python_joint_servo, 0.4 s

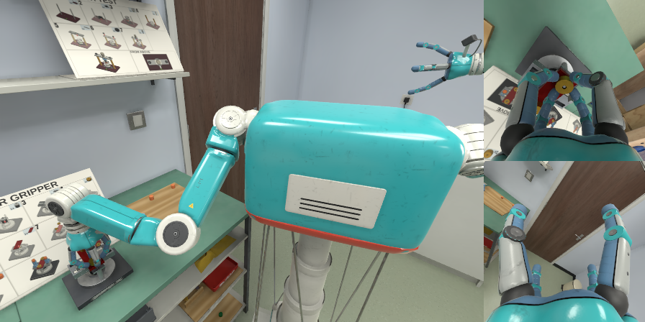R joints 43 56 20 120 -64 74 -90, 363 -235 620, 31 94 -14, 94 -33 -8, 126, tips 0 -73 123, 72 0 123, 0 72 123, -72 0 123. L joints -46 10 94 94 -135 107 152, -270 612 117, 0 0 -100, -37 -93 0, 27, tips 0 20 123, 20 0 123, 0 -21 123, -20 0 124. Torso joints 588. Base. Camera -559 65 668, 85 28 -45, 31 -95 1
right.servo_j([0.754, 0.976, 0.352, 2.090, -1.119, 1.288, -1.571])
right.gripper.move(0.126)
right.move_thumb(0.000, -0.073, 0.123)
right.move_index(0.072, 0.000, 0.123)
right.move_middle(0.000, 0.072, 0.123)
right.move_ring(-0.072, 0.000, 0.123)
left.servo_j([-0.808, 0.172, 1.640, 1.634, -2.353, 1.872, 2.660])
left.gripper.move(0.027)
left.move_thumb(0.000, 0.020, 0.123)
left.move_index(0.020, 0.000, 0.123)
left.move_middle(0.000, -0.021, 0.123)
left.move_ring(-0.020, 0.000, 0.124)
torso.move(0.588)
base.move(0.000, 0.000, 0.000)

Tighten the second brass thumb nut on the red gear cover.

left.servo_j([-0.901, 0.172, 1.529, 1.631, -2.247, 1.794, 2.216])
left.gripper.move(0.009)
left.move_thumb(0.000, 0.012, 0.120)
left.move_index(0.009, 0.000, 0.119)
left.move_middle(0.000, -0.010, 0.119)
left.move_ring(-0.007, 0.000, 0.118)
